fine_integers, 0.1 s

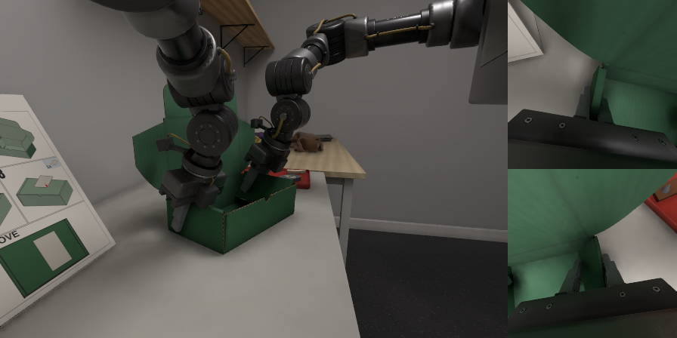R 562 -56 854, 50 -5 -87, -15 -99 -3, 37. L 594 163 827, 43 -5 -90, -15 -99 -2, 9. Base. Camera 225 539 1052, 47 -85 -22, -87 -49 1
56169,-5604,85390,30149,-2318,8125,3715,59404,16316,82706,30412,-2397,7014,946,0,0,0

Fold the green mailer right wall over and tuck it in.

56320,-5559,84577,30126,-2283,8030,3033,59584,16190,81715,30544,-2502,7309,556,-5,0,3
